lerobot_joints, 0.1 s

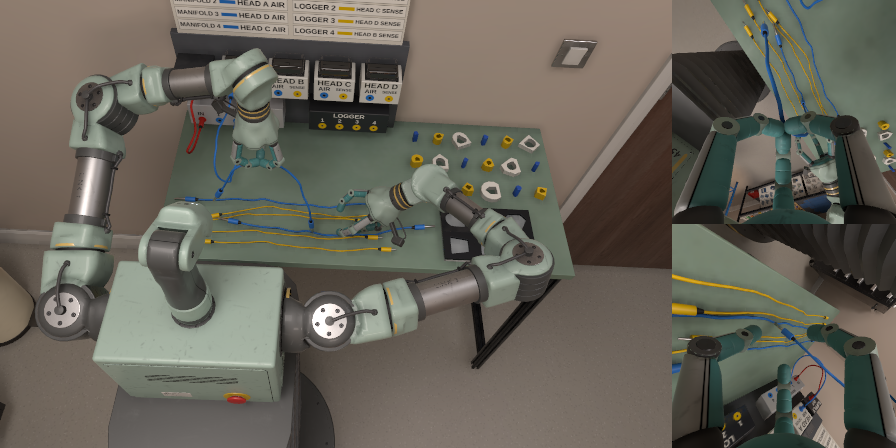R joints 112 77 -124 117 149 -64 -53, 380 -261 963, 0 70 -71, 0 71 70, 59, tips 0 -37 147, 33 19 147, -32 19 147. L joints 113 3 -76 90 -115 132 45, 393 -64 1160, 0 0 -100, 100 -1 0, 1, tips 0 9 134, 5 -5 133, -7 -5 133. Torso joints 347. Base. Camera -302 -198 2035, 53 -3 -85, 2 -100 5
{"right_j1.pos": 112.3, "right_j2.pos": 77.1, "right_j3.pos": -123.5, "right_j4.pos": 116.5, "right_j5.pos": 148.9, "right_j6.pos": -64.2, "right_j7.pos": -52.7, "right_grip.pos": 41, "right_thumb_x.pos": 0.0, "right_thumb_y.pos": -37.2, "right_thumb_z.pos": 146.8, "right_index_x.pos": 32.8, "right_index_y.pos": 19.1, "right_index_z.pos": 147.1, "right_middle_x.pos": -32.1, "right_middle_y.pos": 18.8, "right_middle_z.pos": 147.0, "left_j1.pos": 112.7, "left_j2.pos": 2.8, "left_j3.pos": -75.6, "left_j4.pos": 90.2, "left_j5.pos": -114.9, "left_j6.pos": 131.7, "left_j7.pos": 44.6, "left_grip.pos": 1, "left_thumb_x.pos": 0.0, "left_thumb_y.pos": 9.4, "left_thumb_z.pos": 133.8, "left_index_x.pos": 5.4, "left_index_y.pos": -5.0, "left_index_z.pos": 132.9, "left_middle_x.pos": -7.4, "left_middle_y.pos": -5.3, "left_middle_z.pos": 133.4, "t1.pos": 346.5, "forward.pos": 0.0, "left.pos": 0.0, "turn_left.pos": 0.0}

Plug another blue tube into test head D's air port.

{"right_j1.pos": 102.0, "right_j2.pos": 75.4, "right_j3.pos": -118.4, "right_j4.pos": 113.4, "right_j5.pos": 152.8, "right_j6.pos": -58.6, "right_j7.pos": -62.2, "right_grip.pos": 41, "right_thumb_x.pos": 0.0, "right_thumb_y.pos": -37.3, "right_thumb_z.pos": 146.8, "right_index_x.pos": 32.9, "right_index_y.pos": 19.2, "right_index_z.pos": 147.0, "right_middle_x.pos": -32.2, "right_middle_y.pos": 18.9, "right_middle_z.pos": 147.0, "left_j1.pos": 112.1, "left_j2.pos": 0.3, "left_j3.pos": -74.7, "left_j4.pos": 88.0, "left_j5.pos": -117.0, "left_j6.pos": 132.9, "left_j7.pos": 44.2, "left_grip.pos": 0, "left_thumb_x.pos": 0.0, "left_thumb_y.pos": 4.3, "left_thumb_z.pos": 130.5, "left_index_x.pos": 2.1, "left_index_y.pos": -1.7, "left_index_z.pos": 129.9, "left_middle_x.pos": -1.9, "left_middle_y.pos": -1.2, "left_middle_z.pos": 129.4, "t1.pos": 346.9, "forward.pos": 0.1, "left.pos": 0.0, "turn_left.pos": 0.0}
